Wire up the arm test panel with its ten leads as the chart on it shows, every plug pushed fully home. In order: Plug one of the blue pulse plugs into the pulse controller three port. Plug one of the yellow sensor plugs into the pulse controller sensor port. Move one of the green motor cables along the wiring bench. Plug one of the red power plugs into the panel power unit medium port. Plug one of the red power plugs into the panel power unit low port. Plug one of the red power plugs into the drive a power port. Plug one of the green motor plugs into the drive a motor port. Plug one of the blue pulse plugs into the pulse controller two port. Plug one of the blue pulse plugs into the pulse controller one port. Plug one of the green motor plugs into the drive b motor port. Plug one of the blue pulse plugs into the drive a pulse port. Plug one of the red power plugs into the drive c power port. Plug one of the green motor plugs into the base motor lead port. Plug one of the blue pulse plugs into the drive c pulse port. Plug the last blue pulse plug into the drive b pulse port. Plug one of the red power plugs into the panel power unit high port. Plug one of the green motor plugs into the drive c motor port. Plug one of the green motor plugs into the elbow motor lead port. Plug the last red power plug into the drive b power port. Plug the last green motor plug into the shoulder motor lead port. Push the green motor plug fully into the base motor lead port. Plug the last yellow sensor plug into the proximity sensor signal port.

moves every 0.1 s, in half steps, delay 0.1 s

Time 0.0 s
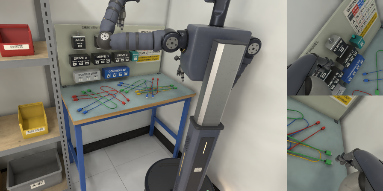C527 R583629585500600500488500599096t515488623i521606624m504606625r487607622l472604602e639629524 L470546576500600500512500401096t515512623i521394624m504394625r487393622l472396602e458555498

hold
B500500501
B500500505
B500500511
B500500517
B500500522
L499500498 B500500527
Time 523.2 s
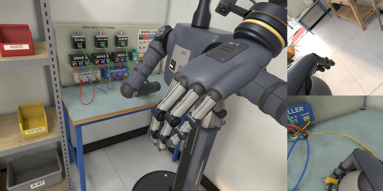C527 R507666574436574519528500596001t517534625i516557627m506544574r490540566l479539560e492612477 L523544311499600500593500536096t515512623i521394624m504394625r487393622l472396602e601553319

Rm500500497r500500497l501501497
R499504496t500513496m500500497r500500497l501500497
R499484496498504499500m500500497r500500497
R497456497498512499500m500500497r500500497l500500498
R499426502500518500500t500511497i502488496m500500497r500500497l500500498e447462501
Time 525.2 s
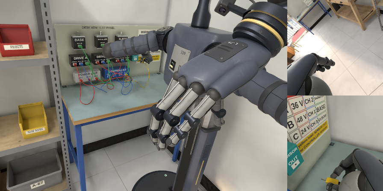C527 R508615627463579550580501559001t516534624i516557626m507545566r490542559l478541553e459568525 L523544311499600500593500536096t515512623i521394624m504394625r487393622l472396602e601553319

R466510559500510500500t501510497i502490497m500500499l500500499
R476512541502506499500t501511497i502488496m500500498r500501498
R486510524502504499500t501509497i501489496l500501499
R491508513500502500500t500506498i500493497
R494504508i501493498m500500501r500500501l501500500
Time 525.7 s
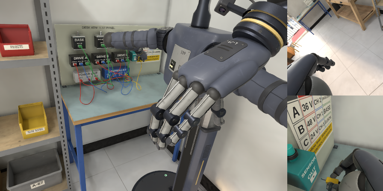C527 R501618639467579552585500553001t516535625i516557626m507545564r490543557l478541552e460560533 L523544311500600500593500536096t515512623i521394624m504394625r487393622l472396602e601553319

R496504507500502500500l501499501
Rt501507498m500499502
hold
hold
hold
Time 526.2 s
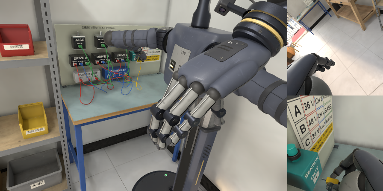C527 R500618641468579553585500552001t516535624i516557626m507544566r490542558l479541553e460559534 L523544311500600500593500536096t515512623i521394624m504394625r487393622l472396602e601553319

hold
hold
Re501514498
Re501530489
Re504546484
Re506548484
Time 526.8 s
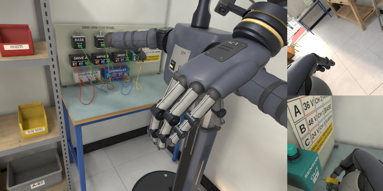C527 R500618641468579553585500552001t516534624i516557626m507544566r490542558l479541553e460565532 L523544311500600500593500536096t515512623i521394624m504394625r487393622l472396602e601553319

hold
Re503514497
hold
hold
R497504503500508500500
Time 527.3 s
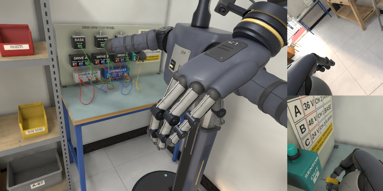C527 R500618641468579553585500552001t516535624i516557626m507544566r490542558l479541553e461569530 L523544311500600500593500536096t515512623i521394624m504394625r487393622l472396602e601553319

R494506508501514502500
R489502513501510502500
R488500516500504500500
R491498515
R495498512
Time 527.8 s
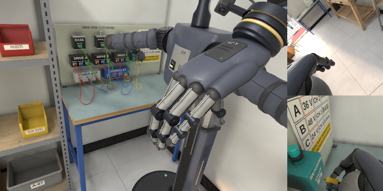C527 R498619643471578555589500546001t516535624i516557626m507544566r490542558l479541553e461563534 L523544311500600500593500536096t515512623i521394624m504394625r487393622l472396602e601553319

R496498507
Ri501492497r500499501l500500501
Rt502508498i501491497
Rt502510497i502490496m500501499r500500499l500500499
Rt502511497i502489496m500501498r500501498l500501498
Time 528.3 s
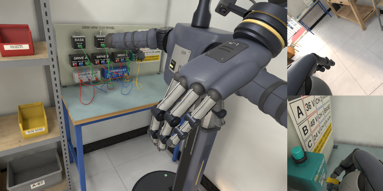C527 R498619644471578555589500546001t516535624i516557626m507544566r490542559l478541553e461562534 L523544311500600500593500536096t515512623i521394624m504394625r487393622l472396602e601553319

R499502502t502512497i502488496
Rt502513496i502487496m500500498r500501498
R497504503500504500500t503523491i504477490m500500499r499500500
R493504506500508500500t505535482i507465480l501500501
R490504509500512500500t507539478i509461475l501500500
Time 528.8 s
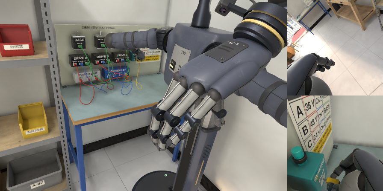C527 R497619644472579555590500544000t515536624i516557626m507545564r490543557l478542551e461561535 L523544311500600500593500536096t515512623i521394624m504394625r487393622l472396602e601553319

R488504511500514500500i508460475r500501499e502496506
R488504511500512500500m500500499l500500499e503508503
R487504514500510500500t508537479i509460475e504520501
R486506516500508500500t508536480e506526500
R486506518e505516505
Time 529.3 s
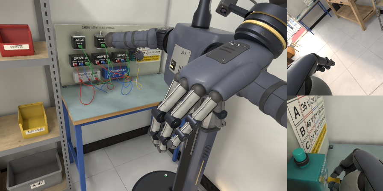C527 R496619646479579558594500534000t513539623i516559626m507545563r490543556l478542551e461563535 L523544310499600500593500536096t515512623i521394624m504394625r487393622l472396602e601553319

R486508518500502500500t510534481i510457473
R488508516500508500500
R485508514500512500500
R488508516500512500500
R488508516500508500500
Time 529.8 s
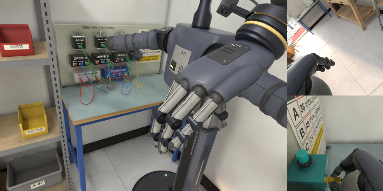C527 R495619647484579559596500526000t512540622i516559626m507545563r490543556l478542551e463568535 L524544310499600500593500536096t515512623i521394624m504394625r487393622l472396602e601553319

hold
Rt512533482
hold
hold
R495508505t507517493i505475490
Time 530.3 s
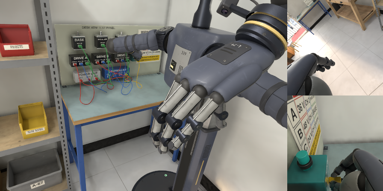C527 R495619647486579560597500524000t512540622i515559626m507545563r490543556l478542551e463569535 L524544310499600500593500536096t515512623i521394624m504394625r487393622l472396602e601553319

R501508498t499500500i500499500
R499508496t500499500i500502500
R499504496t499498500i500503500
R507496488501492502500t500497499i500503499
R515486478501482502500t500492500i499506499m500500502r500499502l500499501
